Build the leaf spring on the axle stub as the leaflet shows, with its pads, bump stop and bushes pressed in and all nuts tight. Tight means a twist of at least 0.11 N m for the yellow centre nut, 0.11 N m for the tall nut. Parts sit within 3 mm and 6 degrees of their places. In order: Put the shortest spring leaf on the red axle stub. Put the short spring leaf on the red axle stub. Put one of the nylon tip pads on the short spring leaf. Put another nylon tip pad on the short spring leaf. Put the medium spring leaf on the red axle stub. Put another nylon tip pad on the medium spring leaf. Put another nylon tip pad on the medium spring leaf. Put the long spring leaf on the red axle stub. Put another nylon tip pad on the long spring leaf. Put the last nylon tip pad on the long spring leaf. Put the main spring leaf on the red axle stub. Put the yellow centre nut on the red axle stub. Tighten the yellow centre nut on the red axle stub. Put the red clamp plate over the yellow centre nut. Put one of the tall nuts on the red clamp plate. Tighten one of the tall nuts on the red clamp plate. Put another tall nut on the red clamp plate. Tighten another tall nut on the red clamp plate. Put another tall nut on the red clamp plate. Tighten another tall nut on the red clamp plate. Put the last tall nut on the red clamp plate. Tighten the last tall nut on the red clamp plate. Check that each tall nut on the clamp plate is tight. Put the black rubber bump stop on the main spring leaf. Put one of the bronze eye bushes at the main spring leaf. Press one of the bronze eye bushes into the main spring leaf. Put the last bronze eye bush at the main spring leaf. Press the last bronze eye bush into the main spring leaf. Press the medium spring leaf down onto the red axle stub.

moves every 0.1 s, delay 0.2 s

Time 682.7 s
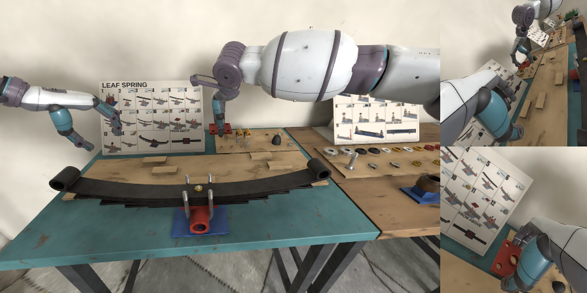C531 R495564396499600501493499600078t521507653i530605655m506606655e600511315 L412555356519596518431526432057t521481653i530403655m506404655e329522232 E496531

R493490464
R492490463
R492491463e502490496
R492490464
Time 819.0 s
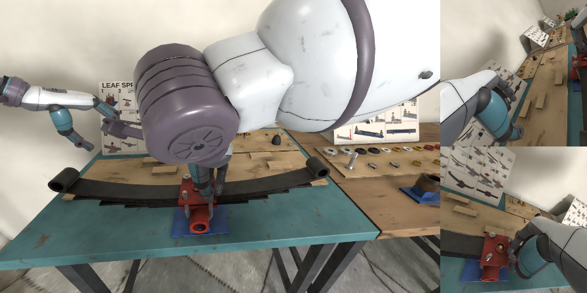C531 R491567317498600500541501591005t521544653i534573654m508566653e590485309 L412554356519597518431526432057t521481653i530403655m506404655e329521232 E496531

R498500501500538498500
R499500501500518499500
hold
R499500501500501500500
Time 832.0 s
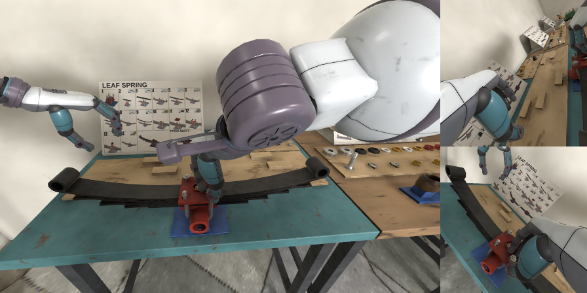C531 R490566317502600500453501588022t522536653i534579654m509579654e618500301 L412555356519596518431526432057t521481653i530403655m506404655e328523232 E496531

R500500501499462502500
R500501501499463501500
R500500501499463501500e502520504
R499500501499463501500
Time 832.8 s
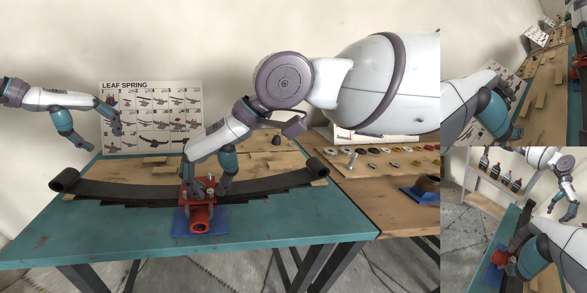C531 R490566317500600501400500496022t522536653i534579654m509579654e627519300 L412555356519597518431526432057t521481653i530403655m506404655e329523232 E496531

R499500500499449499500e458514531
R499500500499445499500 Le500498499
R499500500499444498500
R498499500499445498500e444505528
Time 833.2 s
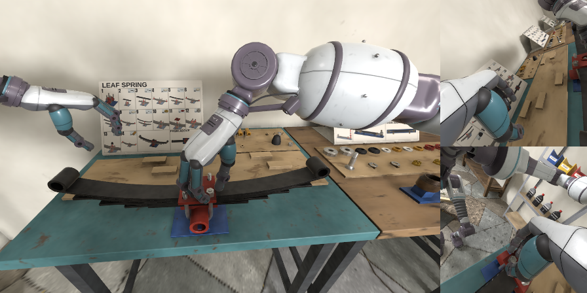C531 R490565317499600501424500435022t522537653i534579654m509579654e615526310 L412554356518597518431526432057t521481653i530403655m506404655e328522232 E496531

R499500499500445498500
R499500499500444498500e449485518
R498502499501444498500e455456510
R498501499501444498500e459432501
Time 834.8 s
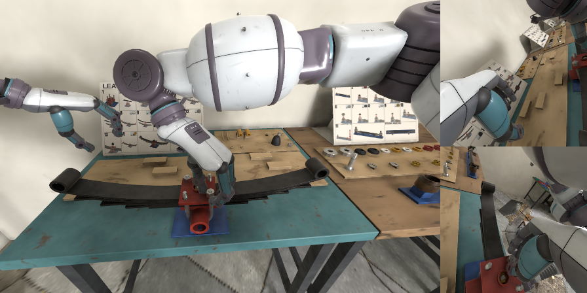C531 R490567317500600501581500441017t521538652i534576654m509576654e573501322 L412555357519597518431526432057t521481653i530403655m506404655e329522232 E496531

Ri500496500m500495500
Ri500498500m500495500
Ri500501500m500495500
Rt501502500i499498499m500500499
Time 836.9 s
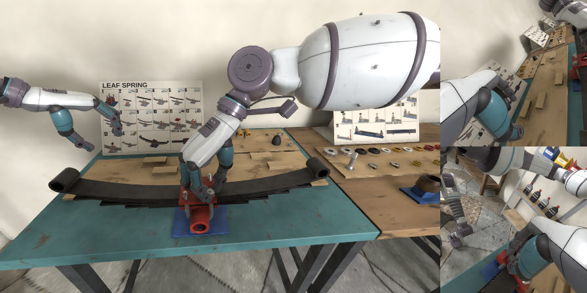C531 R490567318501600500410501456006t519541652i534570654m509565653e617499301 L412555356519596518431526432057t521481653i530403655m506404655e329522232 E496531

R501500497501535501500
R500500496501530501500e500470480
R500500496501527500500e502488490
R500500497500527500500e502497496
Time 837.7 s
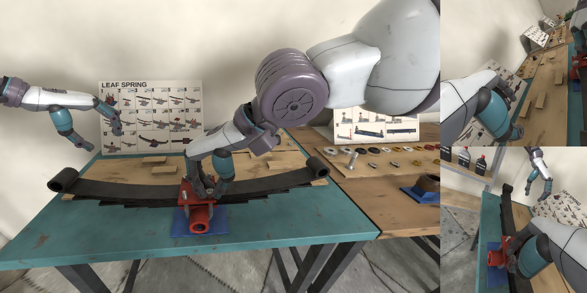C531 R490567317500600499414501551004t521543652i534570654m508565653e622481285 L412555356519597518431526432057t521481653i530403655m506404655e329522232 E496531

R499501497500539500500e480524532
R499501498500544499500e468524539
R498500498500547499500e455520542
R498500498500549499500
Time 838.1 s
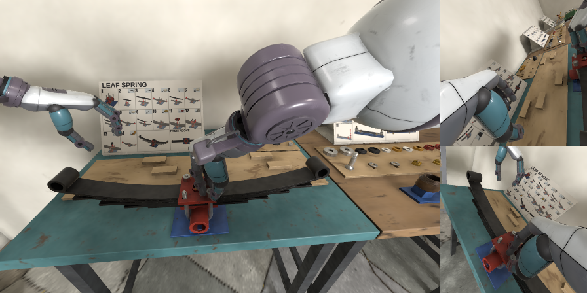C531 R490567317499600499449500586004t521543652i535570655m508565654e618489294 L412555356519597518431526432057t521481653i530403655m506404655e328522232 E496531

R498501498501550499500
R497500498501550498500
R498500499500550498500e440481516
R498500500500550498500i497489496m500492496e445477508
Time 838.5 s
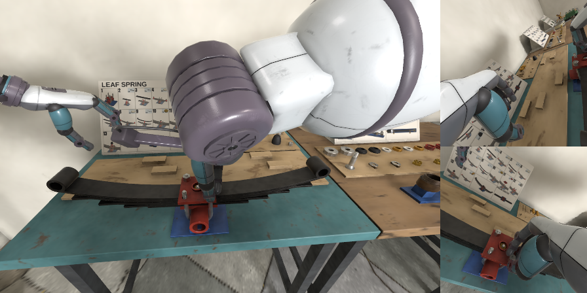C531 R490566317498600499517501599003t521543652i535569655m508565653e599490308 L412554356518597518431526432057t521481653i530403655m506404655e329522232 E496531

R498500500500550499500e451481505
R498500500500546499500
R499501501500528499500
R499501501500510499500
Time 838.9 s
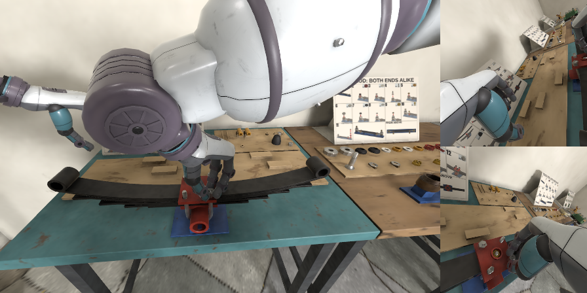C531 R490567317499600500578501563003t521543652i535569655m508565654e578483312 L412554356519597518431526432057t521481653i530403655m506404655e329522232 E496531

hold
hold
Rt501511497i498493498m500495498
Rt500503499i499498499m500498499
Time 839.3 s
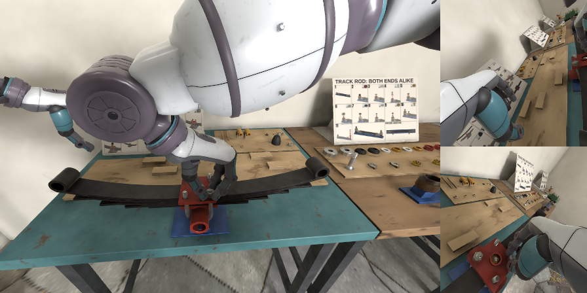C531 R490567317500600501591500541003t521543652i535569655m509565654e572482314 L412555356519597518431526432057t521481653i530403655m506404655e329522232 E496531

Rt500499500i500501500m500501500
hold
Rt500499500i500501500m500501500
Ri500501500m500501500
Rt500497500i500504500m500504500
Rt500493500i499511500m500512500
Ri499511499m500516500
Rt500496500i499510499m501515500
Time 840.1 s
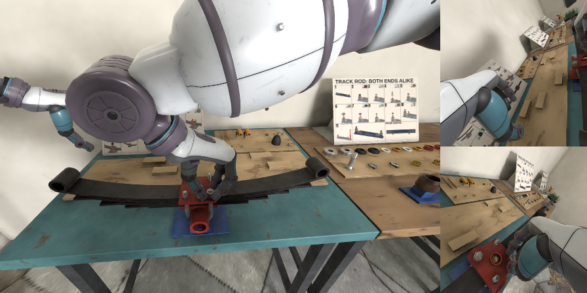C531 R490567317500600501591500541008t521540653i535571655m508567653e572482314 L412555356519596518431526432057t521481653i530403655m506404655e329522232 E496531

R500500500t500500501i499504500m501504501
R500499499t501500501i499499501m500498501
R500498499500495500500i500496501
R500498500500476500500i500496500m500498500e515500496
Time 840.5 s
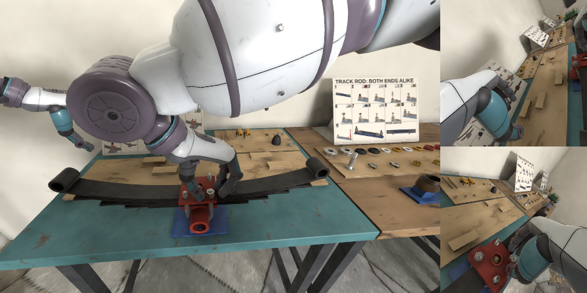C531 R490567317500600501591500541028t521535653i534583654m509583654e572483314 L412555356519597518431526432057t521481653i530403655m506404655e329522232 E496531

R500499500499456500500t500501500
R501499499500447500500t500502500e544508491
R502499499500445501500
R501499500500444501500e563520485
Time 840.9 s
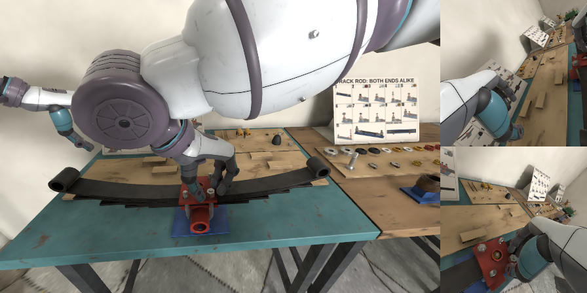C531 R490566317500600499573500568024t522535653i534579655m509580654e578483312 L412555356519596518431526432057t521481653i530403655m506404655e329522232 E496531

R501500500500445501500
R501500500501448502500e566531479
R500500500500450502500
R498500500500453502500e552533479
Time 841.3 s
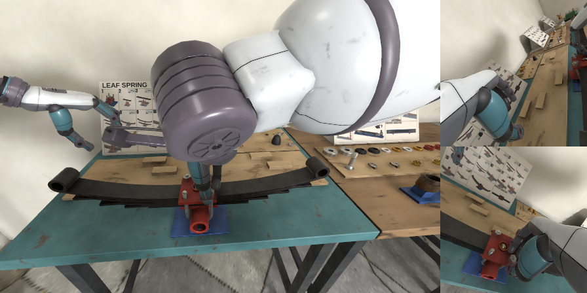C531 R490566317502600499502501600022t522537653i533579654m509580654e601491307 L412554356519596519431526432057t521481653i530403655m506404655e329522232 E496531

R498500500499456502500
R500500500499458502500e534527483
R501500501499461502500
R501500501499463502500
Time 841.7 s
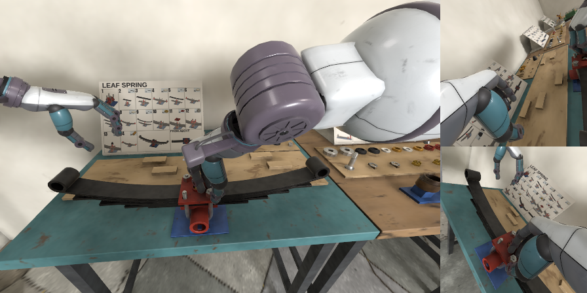C531 R490566317502600500439501579022t522537653i534579654m509580654e622503299 L412554356519596519431526432057t521481653i530403655m506404655e329522232 E496531

R501500501499463502500
R500500501499463501500e503521504
R500500501499463501500
R499500500499462500500
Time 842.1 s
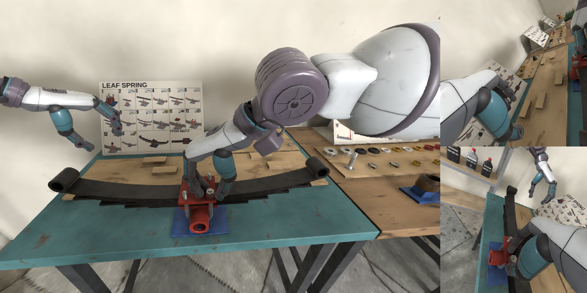C531 R490566317501600501406500534022t522537653i534579654m509579654e629513296 L412555356519596518431526432057t521481653i530403655m506404655e329522232 E496531

R499500501499459500500e481521521
R499500500499456500500
R499500500499452499500e465519529
R498500500499447499500e455516533
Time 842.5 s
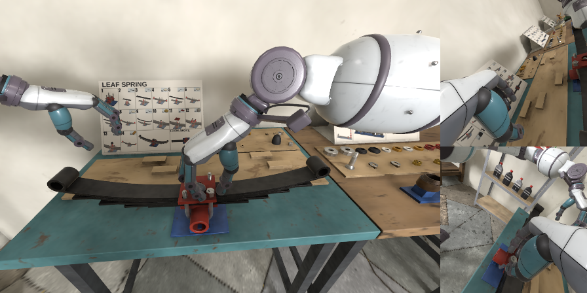C531 R490566317500600501402500479022t522537653i534579654m509579654e625521302 L412554356519597518431526432057t521481653i530403655m506404655e329522232 E496531

R498500500499445499500
R498501500499444498500e445509531
R499499500499444498500
R499499499500444498500e445500523
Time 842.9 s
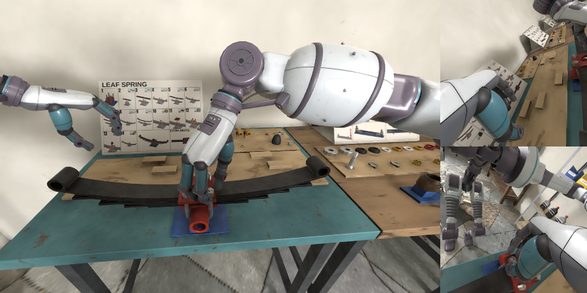C531 R490566317499600501442500419022t522537653i534579654m509579654e609528314 L412554356518597518431526432057t521481653i530403655m506404655e329522232 E496531

R500501499500444498500e451478516
R499500500501444498500e456448508
R499500500501445498500e460429499
R499500500501446498500e463426492
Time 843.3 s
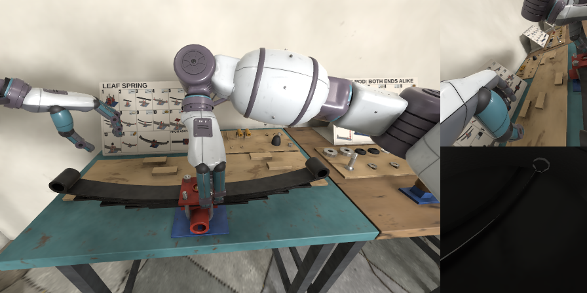C531 R490567317498600500519500402022t522537653i534579654m509579654e588529323 L412555356519597518431526432057t521481653i530403655m506404655e329522232 E496531

R500499500501460498500t498499500e473445491
R500499499501481498500
Rt497497500
hold
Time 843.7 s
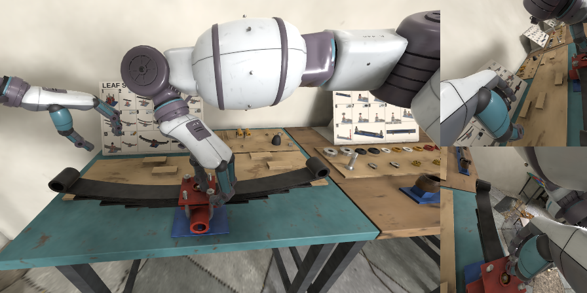C531 R490567317499600500579500438020t523539653i534579654m509579654e575502322 L412555356519596518431526432057t521481653i530403655m506404655e329522232 E496531

Rt499498500
Rt501503500i500497500m500496500
Ri500496500m500495500
Ri500496500m500495500
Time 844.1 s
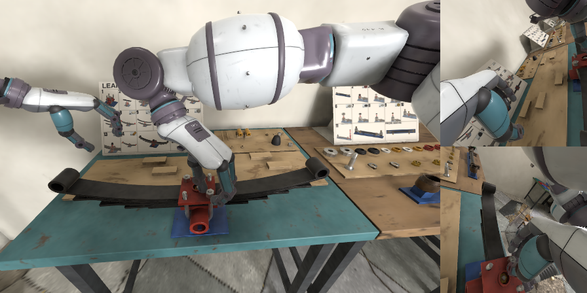C531 R490567317500600500581500442020t520538653i534579654m509579654e573501321 L412555356519597518431526432057t521481653i530403655m506404655e329522232 E496531

Rt500498500i500496500m500495500
Ri500496500m500495500
Ri500495500m500495500
Ri500495500m500495500
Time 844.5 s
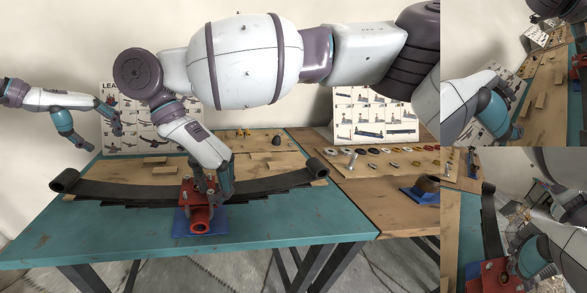C531 R490567317500600500581500442014t521539653i534574654m509574654e573501321 L412555356519597518431526432057t521481653i530403655m506404655e329522232 E496531

Ri500495500m500495500
Rt501501500i500499499m500499499
Rt501507499i499497499m499497498
Rt502514497i498495498m499495497
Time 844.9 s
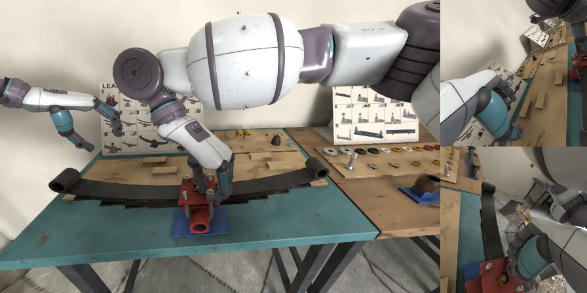C531 R490567317500600500581500442010t521538653i534569655m509568655e573501321 L412555356519597518431526432057t521481653i530403655m506404655e329522232 E496531

R499501500500501500500t502517495i498492497m499493496
R500501500500515500500e506498498
R501501500500535500500t501516495i498490496m500493497e517497495
R501501500500547501500e526497492
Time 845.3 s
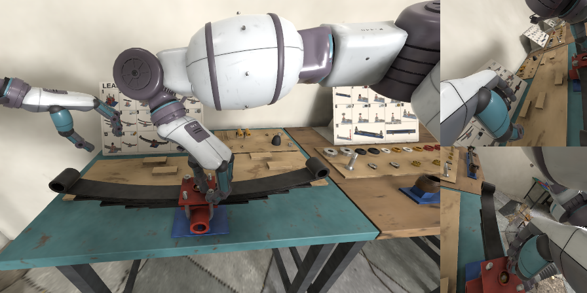C531 R490567317500600500580500440006t521541652i534569655m508566653e573501321 L412555356519597518431526432057t521481653i530403655m506404655e329522232 E496531

R501500500500551501500i498490497m500494499e533498490
R501501500499552501500t502516495i498491497m499494497
R501501500499552501500e547516489
R502501500500552501500e550528489
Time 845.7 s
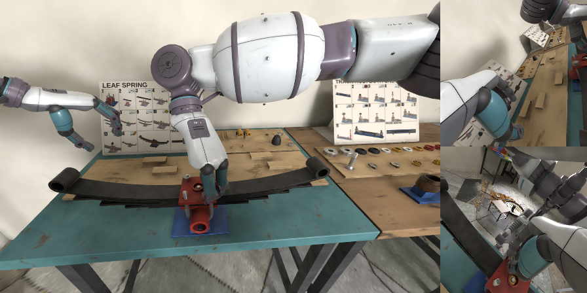C531 R490567317501600501525501403005t521541653i534569654m509565654e582499318 L412555356519596518431526432057t521481653i530403655m506404655e329522232 E496531

R501501500500552501500
R501501499499552501500
R502500499500552501500e550507473
R502500499500552501500
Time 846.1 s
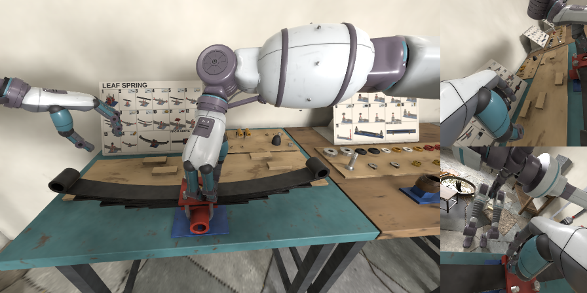C531 R490567317501600501452501412005t521541652i534568654m508565653e601506313 L412555356519596518431526432057t521481653i530403655m506404655e329522232 E496531

R502500498500551502500e541485465
R502500498500547502500
R502500498500542502500e521467468
R502500498500539501500
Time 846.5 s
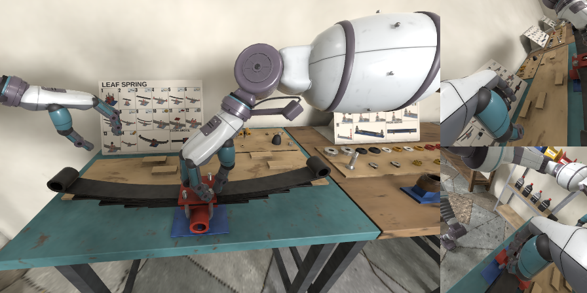C531 R490566317501600500405501467005t521542652i534569654m508566653e619503301 L412554356519596518431526432057t521481653i530403655m506404655e329522232 E496531

R501500498500534501500
R501500497501530501500e497461477
R501500497501528500500e494467482
R501500497500528499500e495482491
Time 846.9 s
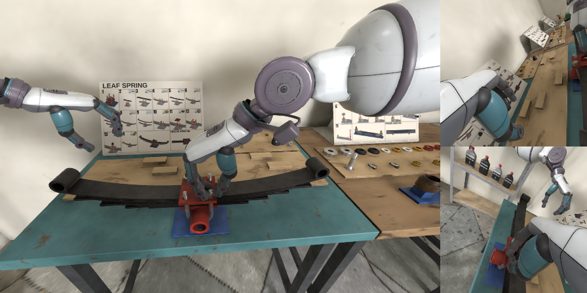C531 R490567318500600499402500520005t521542652i534569654m508566653e624489290 L412555356519596518431526432057t521481653i530403655m506404655e329522232 E496531

R500501498500529500500e498499500
R500501498500530500500e498509508
R500501498500531500500e495515516
R500501498500536500500e488520526
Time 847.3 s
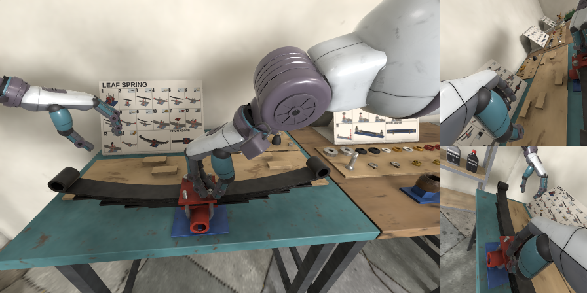C531 R490566317500600499419500558004t521542652i534569655m508566653e622481286 L412554356519596518431526432057t521481653i530403655m506404655e329522232 E496531

R500501498501541500500e478525535
R499502498501545499500t502513496i497490496m500492496e465524541
R499502498500547499500t502514496i498490497m500492497e452517541
R499501499500549499500
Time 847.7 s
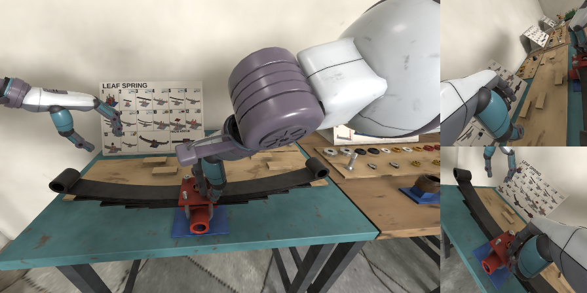C531 R490567318499600500460500592004t521543652i534570655m508566653e618490296 L412555356519597518431526432057t521481653i530403655m506404655e329522232 E496531

R499501499500551499500
R498501498500551498500e437480519
R498502499500550498500e440474510
R499502499500550498500e447477506
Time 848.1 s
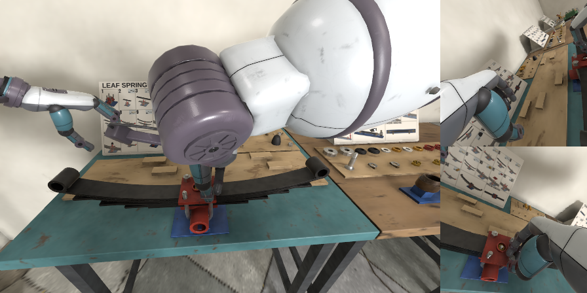C531 R490567317498600500531501595004t522543652i535569655m509566654e597491309 L412555356519597518431526432057t521481653i530403655m506404655e329522232 E496531

R499501499500550499500
R499501499499542499500e468494506
R500501499499523499500
hold
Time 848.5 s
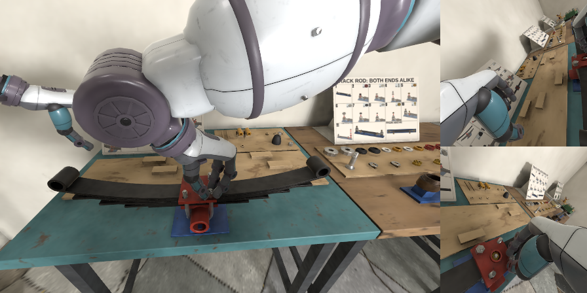C531 R490566317499600501586501552004t521543652i535569655m509566654e577482312 L412554356519597518431526432057t521481653i530403655m506404655e329522232 E496531

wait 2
Rt501508498i498495498m500496498
Rt500501500i500499500m500499500
Rt500499500i500501500m500501500
hold
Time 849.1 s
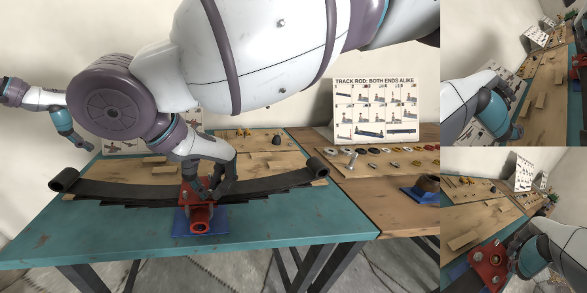C531 R490567317500600500591500541006t521542653i535569655m509567654e572482313 L412555356519597518431526432057t521481653i530403655m506404655e329522232 E496531

R500502499t500499500i500501500m500501500
Ri499501500m500501500
Rt500496500i499505500m500505500
Rt500494500i499509499m500511500
Ri499507499
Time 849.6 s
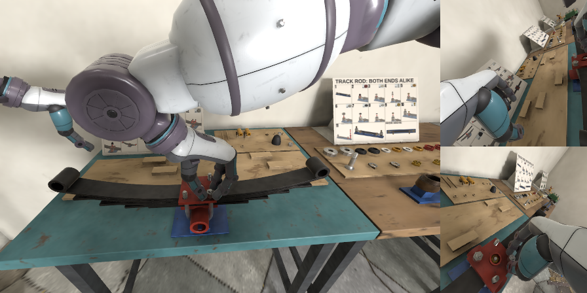C531 R490567317500600500591500541009t521540653i535572655m509568654e572482313 L412555356519596518431526432057t521481653i530403655m506404655e329522232 E496531

R500501500500500500500t501498500
R500500500
Rt501502500
hold
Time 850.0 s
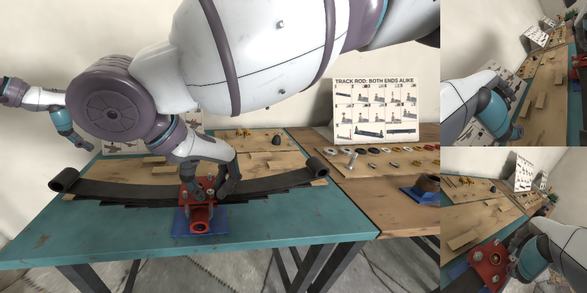C531 R490567317500600500591500541023t521535653i534579654m509579654e572482313 L412555356519597518431526432057t521481653i530403655m506404655e329522232 E496531

hold
R501498501500490500500
R501497501500471500500
R501496500500455500500e534505493
R501498499500449500500
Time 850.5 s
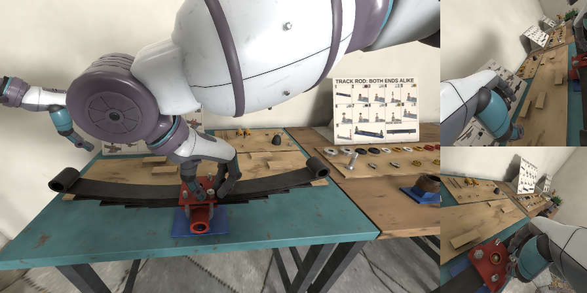C531 R490567317500600500586500551021t522537653i534579654m509579654e573482313 L412555356519596518431526432057t521481653i530403655m506404655e329522232 E496531

R501499499500447501500e553514489
R500499500500447501500
R500499500500448502500e564526482
R501501500500449502500
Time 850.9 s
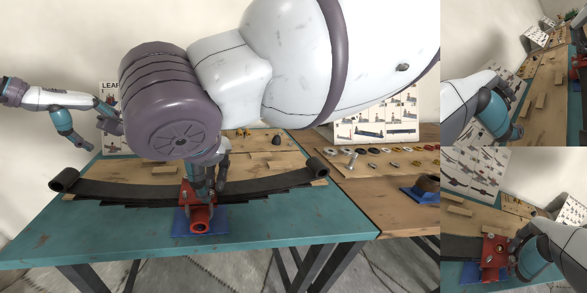C531 R490566317501600499530500595021t522537653i534579654m509579654e589486310 L412555356519596519431526432057t521481653i530403655m506404655e329522232 E496531

R501500500500451502500e560534478
R500500501500453502500
R500501500499455502500e542531480
R500501500499459502500
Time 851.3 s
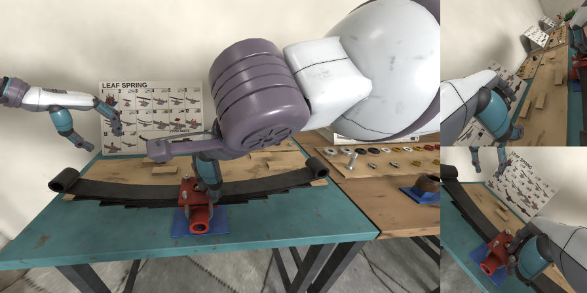C531 R490566317502600500459501591021t522537653i534579654m509579654e613498303 L412555356519596519431526432057t521481653i530403655m506404655e328522232 E496531

R500500501499462502500
R500499501499462502500e516522494
R500500501499462501500
R500500501499463501500
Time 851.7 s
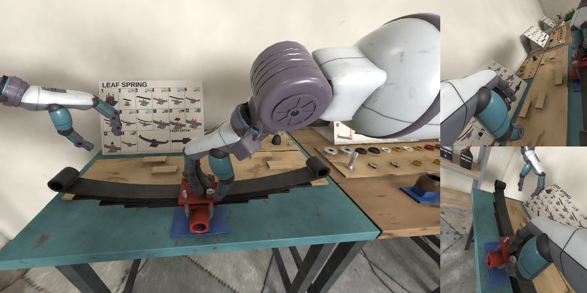C531 R490566317501600500411501546021t522537653i534579654m509579654e628510296 L412554356519596518431526432057t521481653i530403655m506404655e329522232 E496531

R500501501499463501500
R500500502499461501500e489523515 Le500501500
R500500501498458500500
R499501500498454499500e473521526
